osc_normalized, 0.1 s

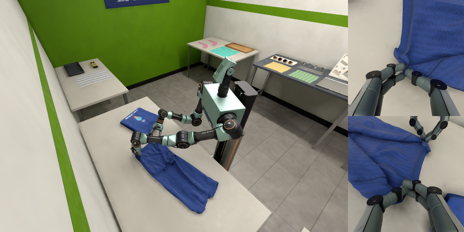R 540 -89 838, 42 50 -76, 86 -48 16, 0, tips 0 -3 141, 12 1 143, -12 8 145. L 691 29 837, 15 -19 -97, -62 75 -24, 0, tips 0 6 142, 12 -10 145, -12 -9 145. Base. Camera 526 816 1895, -13 -74 -67, -98 18 0

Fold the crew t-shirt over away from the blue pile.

[-0.001, 0.003, 0.037, 0.003, -0.009, -0.004, 1.00, 0.000, -0.022, 0.013, 0.000, 0.020, 0.010, 0.000, 0.016, 0.010, -0.004, 0.006, 0.041, -0.011, -0.012, 0.000, 1.00, 0.000, 0.000, 0.000, 0.000, 0.000, 0.000, 0.000, 0.000, 0.000, 0.000, 0.000, 0.000]
